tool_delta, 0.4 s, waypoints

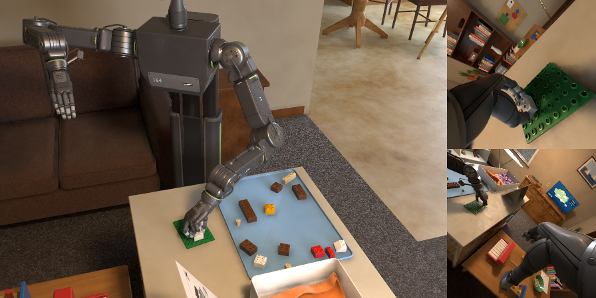R -473 696 1228, 0 100 0, 37 0 -93, 81, tips 13 -10 103, 18 89 104, 3 90 105, -11 90 102, -24 88 86. L -74 1030 1023, 5 99 -13, 89 1 46, 26, tips 11 -19 104, 19 -58 104, 6 -58 104, -8 -33 51, -17 -32 46. Base. Camera 1054, 1 57 82, 100 -1 0

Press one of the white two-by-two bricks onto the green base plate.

R500501500t500500500i500500500m500500500 L501501505500501500506t500503500i500496500m500497500r500500500l500499500 B500500500
